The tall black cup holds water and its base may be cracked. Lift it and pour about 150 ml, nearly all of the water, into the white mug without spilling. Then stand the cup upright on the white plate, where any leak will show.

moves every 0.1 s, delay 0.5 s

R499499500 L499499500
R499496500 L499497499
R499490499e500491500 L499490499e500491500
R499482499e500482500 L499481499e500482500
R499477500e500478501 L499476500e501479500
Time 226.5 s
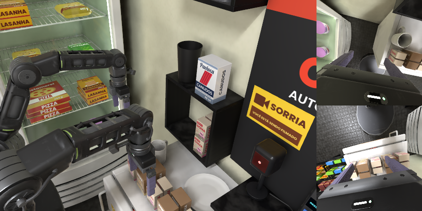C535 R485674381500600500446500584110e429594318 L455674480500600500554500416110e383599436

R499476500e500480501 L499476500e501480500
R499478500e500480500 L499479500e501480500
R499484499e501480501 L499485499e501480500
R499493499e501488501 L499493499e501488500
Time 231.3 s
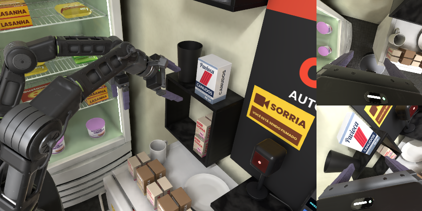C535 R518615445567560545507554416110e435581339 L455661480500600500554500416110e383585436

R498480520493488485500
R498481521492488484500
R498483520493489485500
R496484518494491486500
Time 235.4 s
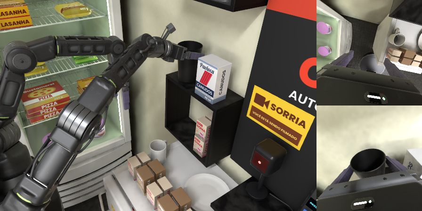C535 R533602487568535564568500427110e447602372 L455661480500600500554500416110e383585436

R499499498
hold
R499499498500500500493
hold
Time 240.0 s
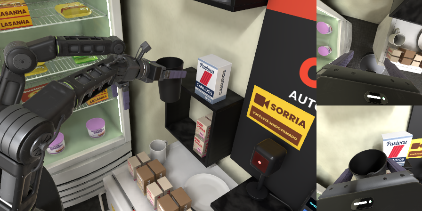C535 R513610454570533563569494428100e432580333 L455661480500600500554500416110e383585436

R502532495489496490500
R502533496488495490500
R502535496488495490500
R501535497488495490500
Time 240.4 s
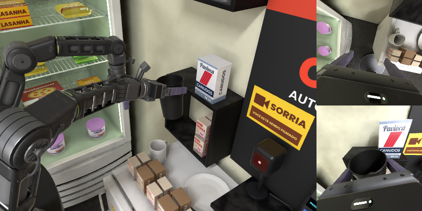C535 R515623450570533563570483430100e432580332 L455661480500600500554500416110e383585436

R500535498488495491500
R499534498489496493500
R499533498490496493500e507507517
R499532498490496494500e507507517
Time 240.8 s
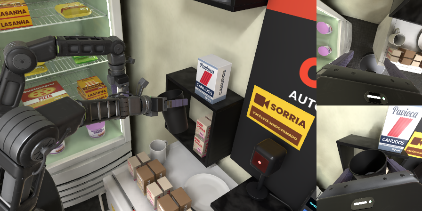C535 R516639448571533562570462440100e435581335 L455661480500600500554500416110e383585436

R499530498491496495500e508507516
R499527498492496495500
R499523499492497495500
R500520499493498497500
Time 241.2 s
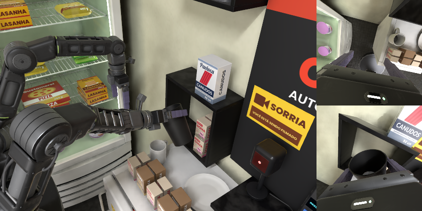C535 R517655447571534561568443453100e439584341 L455661480500600500554500416110e383585436

R500517500494498497500
R500516499495498497500
R500514499496498498500
R500511499496499498500
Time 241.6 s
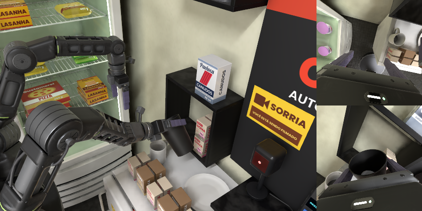C535 R517669447570536561565432466100e443587348 L455661480500600500554500416110e383585436

R499508499
R499504500498500499500
R499502499
R498500499499499499500
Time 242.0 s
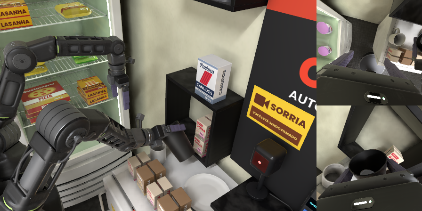C535 R517679447570539560562426475100e445590354 L455661480500600500554500416110e383585436

hold
hold
R500499499500501499500
hold
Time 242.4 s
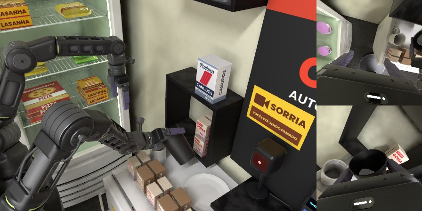C535 R517682447570540559562424478100e446591355 L455661480500600500554500416110e383585436

R499500499499500498500
R498501498498500497500
R498501499497500497500
R498501500497500497500
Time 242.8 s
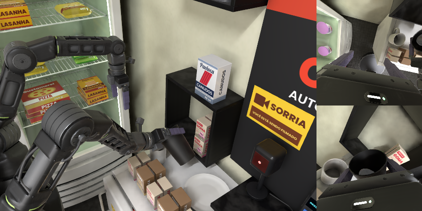C535 R517682447570540559561424479100e446591356 L455661480500600500554500416110e383585436

R497502500497500496500
R497502499496500496500
R497502499496500496500
R496502500496500495500
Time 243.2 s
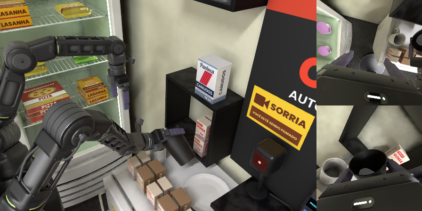C535 R517683447571539558559422480100e446592357 L455661480500600500554500416110e383585436

R496503500496500495500
R497503500496500496500
R497503500497500496500
R497503500497500496500
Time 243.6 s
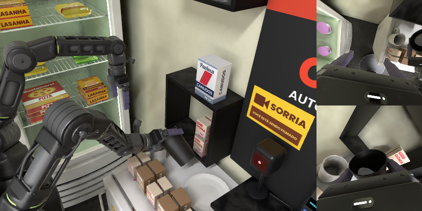C535 R516685447573539556555418484100e444593360 L455661480500600500554500416110e383585436

R498503500497500497500
R499500499
R499500499499500498500
hold
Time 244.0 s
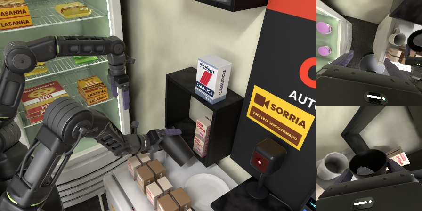C535 R515686447575537554551415488100e444593363 L455661480500600500554500416110e383585436

hold
R499498499
hold
hold
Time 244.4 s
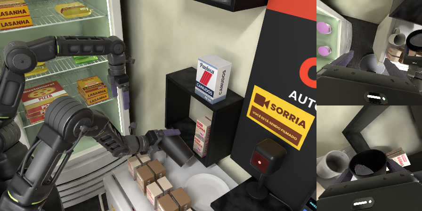C535 R515688448577536553547412491100e443595366 L455661480500600500554500416110e383585436

R499499499
hold
hold
hold
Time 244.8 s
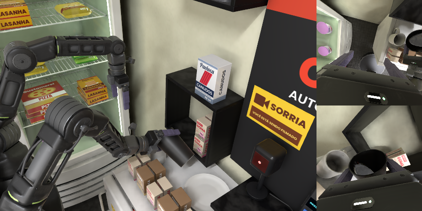C535 R514688448577535553546412492100e443595366 L455661480500600500554500416110e383585436

hold
hold
hold
hold
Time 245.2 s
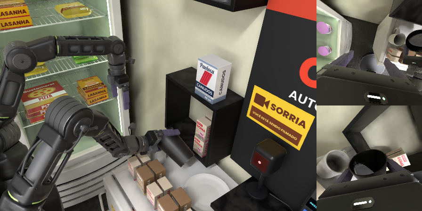C535 R514688448577535553546412492100e443595366 L455661480500600500554500416110e383585436

R499498499499500499500
hold
hold
R499498500499500499500
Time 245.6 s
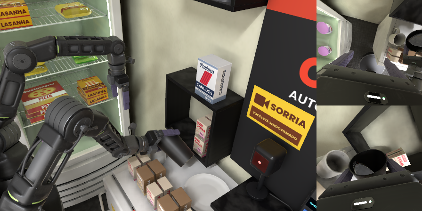C535 R514688448577535553546412492100e443595366 L455661480500600500554500416110e383585436

R499498500499500498500
R499498499499500498500
R499498499498500498500
hold
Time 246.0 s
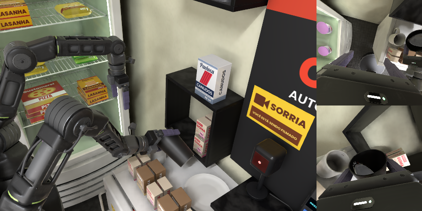C535 R514688448577536553546412492100e443595366 L455661480500600500554500416110e383585436

R499497500499500498500
R499497500499500498500
R499497500499500498500
R500498499499500498500
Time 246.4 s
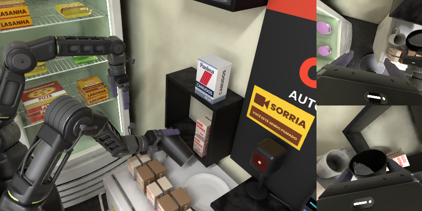C535 R514688448578535552545411493100e442595367 L455661480500600500554500416110e383585436

R500498499498500498500
hold
R499498499499500499500
R499497499499500498500
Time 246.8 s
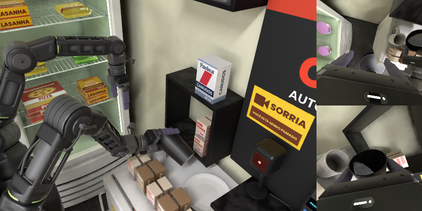C535 R514688448578534552543410495100e442595368 L455661480500600500554500416110e383585436

R498498500
R498499500498500498500
hold
R500498499499500499500
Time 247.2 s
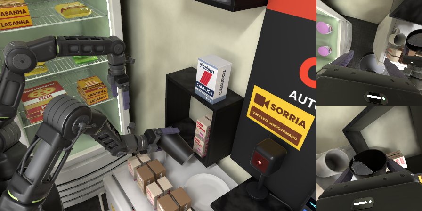C535 R514687448579534551541409496100e441595368 L455661480500600500554500416110e383585436

R500498499499500498500
R499497499
R498498499499500498500
R498498499498500498500
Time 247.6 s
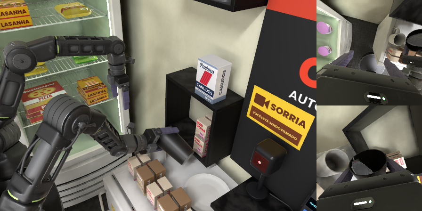C535 R514687448580533551539408498100e440595369 L455661480500600500554500416110e383585436

hold
R499498500499500499500
R499498500499500498500
R499498499499500498500
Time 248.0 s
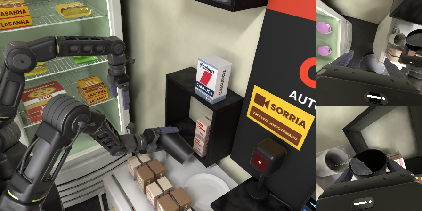C535 R514687449580532550538407499100e440595370 L455661480500600500554500416110e383585436

R499498499499500498500
R498498499498500498500
R499497499
R499497499499500499500
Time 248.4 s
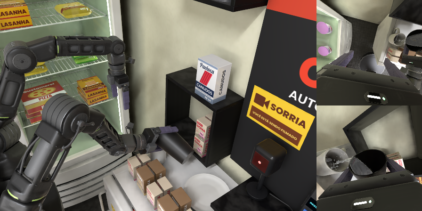C535 R514687449581532550536407501100e439596371 L455661480500600500554500416110e383585436

R499498499499500498500
R499498499
R499498499499500498500
R499498500498500498500
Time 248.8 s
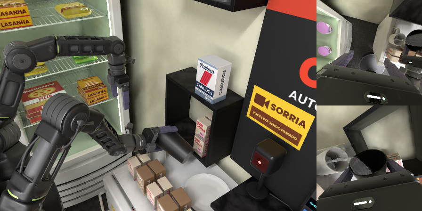C535 R514687449582531549534406503100e439596371 L455661480500600500554500416110e383585436

hold
R499498499499500499500
R499498499499500498500
R499498499499500498500
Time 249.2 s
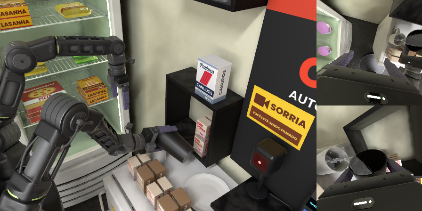C535 R513686449582530549533406504100e438596372 L455661480500600500554500416110e383585436

R499499499499500498500
hold
R499498499498500499500
R499497499498500498500
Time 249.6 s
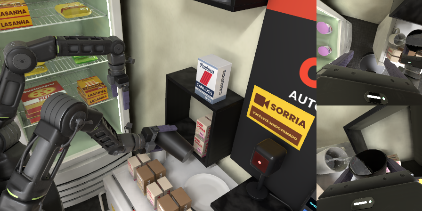C535 R513686449583530548531405506100e438596372 L455661480500600500554500416110e383585436

hold
R499499500
R499499500499500499500
R499499499
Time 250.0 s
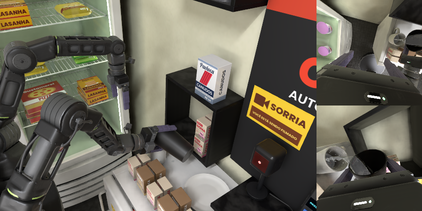C535 R513686449583529548529405507100e437596373 L455661480500600500554500416110e383585436

hold
hold
hold
hold
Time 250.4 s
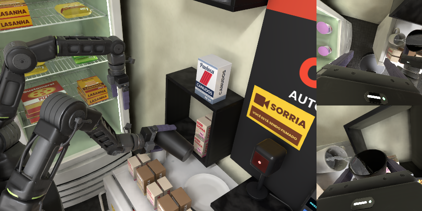C535 R513686449584528547528404508100e437596373 L455661480500600500554500416110e383585436

hold
hold
hold
hold
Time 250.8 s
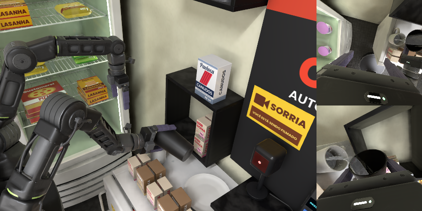C535 R513686449584528547527404509100e437596374 L455661480500600500554500416110e383585436

hold
hold
hold
hold
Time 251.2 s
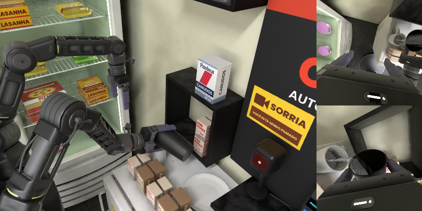C535 R513686449584528547527404509100e437596374 L455661480500600500554500416110e383585436

hold
hold
hold
hold
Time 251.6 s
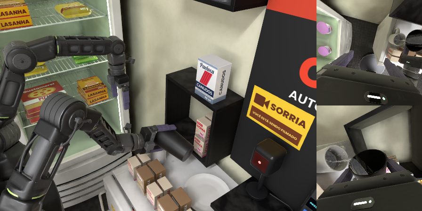C535 R513686449584528547527404509100e437596374 L455661480500600500554500416110e383585436

hold
hold
hold
hold
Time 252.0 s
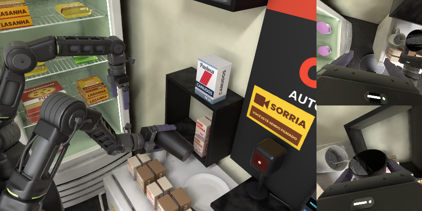C535 R513686449584528547527404509100e437596374 L455661480500600500554500416110e383585436

hold
hold
hold
hold
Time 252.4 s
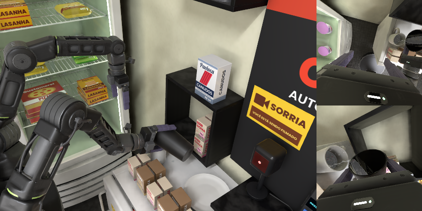C535 R513686449584528547527404509100e437596374 L455661480500600500554500416110e383585436

hold
hold
hold
hold
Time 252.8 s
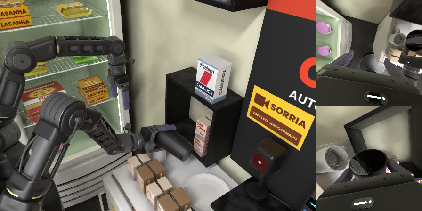C535 R513686449584528547527404509100e437596374 L455661480500600500554500416110e383585436

hold
hold
hold
hold
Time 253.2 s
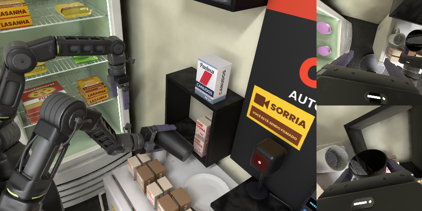C535 R513686449584528547527404509100e437596374 L455661480500600500554500416110e383585436

hold
hold
hold
hold
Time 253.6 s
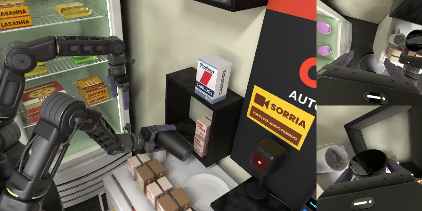C535 R513686449584528547527404509100e437596374 L455661480500600500554500416110e383585436

hold
hold
hold
hold
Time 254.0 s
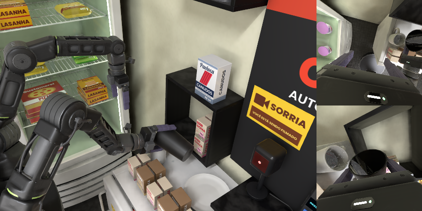C535 R513686449584528547527404509100e437596374 L455661480500600500554500416110e383585436

hold
hold
hold
hold
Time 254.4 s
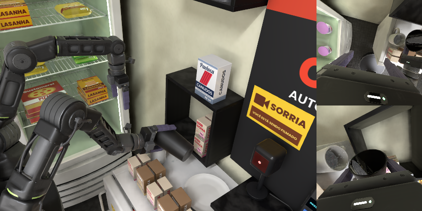C535 R513686449584528547527404509100e437596374 L455661480500600500554500416110e383585436

hold
hold
hold
hold
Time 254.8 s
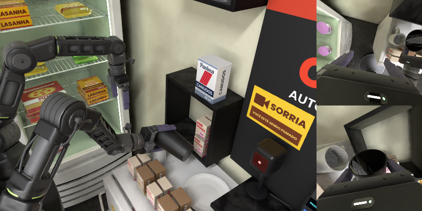C535 R513686449584528547527404509100e437596374 L455661480500600500554500416110e383585436

hold
hold
hold
hold
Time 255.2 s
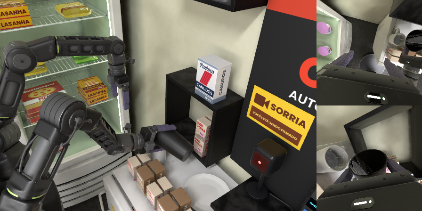C535 R513686449584528547527404509100e437596374 L455661480500600500554500416110e383585436

hold
hold
hold
hold
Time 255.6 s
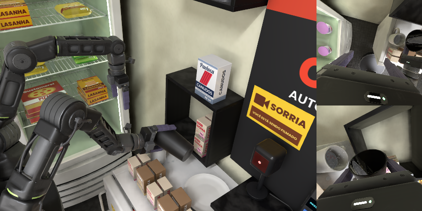C535 R513686449584528547527404509100e437596374 L455661480500600500554500416110e383585436

hold
hold
hold
hold
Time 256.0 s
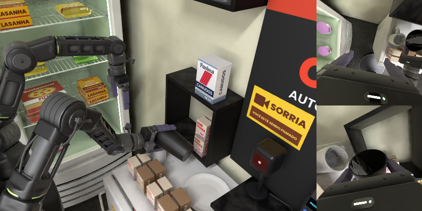C535 R513686449584528547527404509100e437596374 L455661480500600500554500416110e383585436

hold
hold
hold
hold
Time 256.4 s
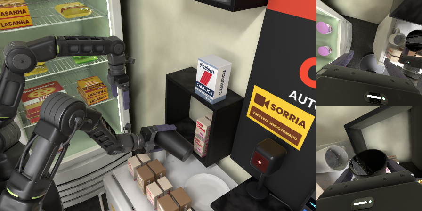C535 R513686449584528547527404509100e437596374 L455661480500600500554500416110e383585436

hold
R499498500
R498497501
R497496502499500499500
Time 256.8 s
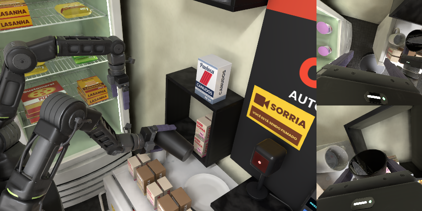C535 R513686449584528547527404509100e437596374 L455661480500600500554500416110e383585436

R496496502
R495496503499500498500
R494497503
R495497503499501499500
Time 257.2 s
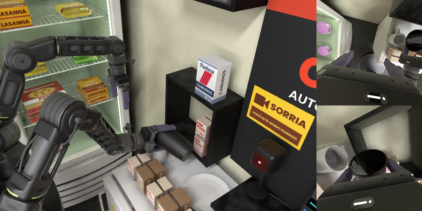C535 R513686449584528547527404509100e437596374 L455661480500600500554500416110e383585436

R496497503499500499500
R496498502
R497499501
R498499501
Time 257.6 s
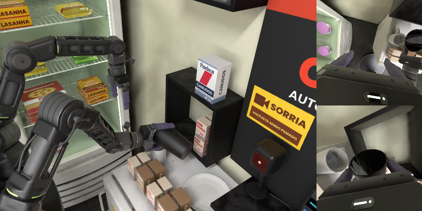C535 R511684451584527547526404510100e435596374 L455661480500600500554500416110e383585436

R499499501
hold
hold
hold
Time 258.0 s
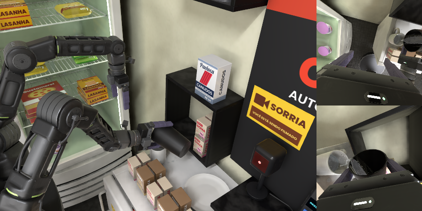C535 R510684452584527546525404511100e434596375 L455661480500600500554500416110e383585436

hold
R500499498501500501500
R501499498502500502500
R501498498504500504500
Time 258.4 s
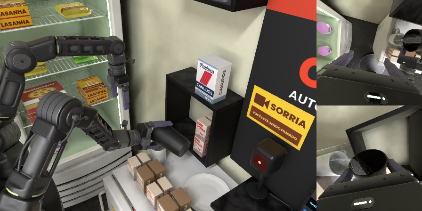C535 R509684453584527546525404511100e434597376 L455661480500600500554500416110e383585436

R500498497505500505500
R500498497506500506500
R501498497507500508500
R501497496508500509500
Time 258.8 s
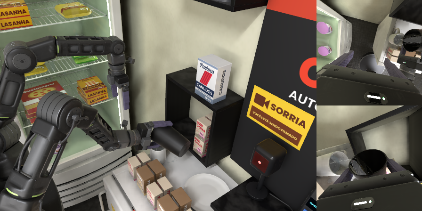C535 R510684453584528547526404510100e434596375 L455661480500600500554500416110e383585436

R502495496508500509500
R502494497508500509500
R502495497507500508500
R501496497506500506500
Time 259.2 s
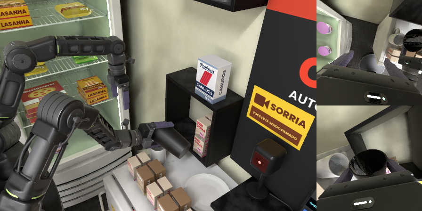C535 R510684452582530549533406503100e436595372 L455661480500600500554500416110e383585436

R501496498505500505500
R500497499503500503500
R500497499502500502500
hold
